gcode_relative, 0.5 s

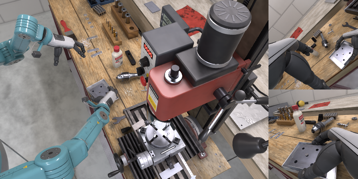R 607 126 27, -16 79 -60, 98 18 -2, 78, tips 15 -1 124, 22 94 125, 6 92 125. L 523 219 218, 0 0 -100, -100 0 0, 96, tips 15 12 123, 21 -106 124, 4 -106 125. Camera 476 -482 968, 25 50 -83, 90 -43 1

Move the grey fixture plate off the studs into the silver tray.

T1 G91 G1 X0.0 Y-0.3 Z10.0 A0.0 B0.0 C0.0 S83.5
T1 M100 (thumb) 0.0 -0.4 0.0
T1 M100 (index) -0.8 1.7 0.0
T1 M100 (middle) -2.4 6.0 -0.3
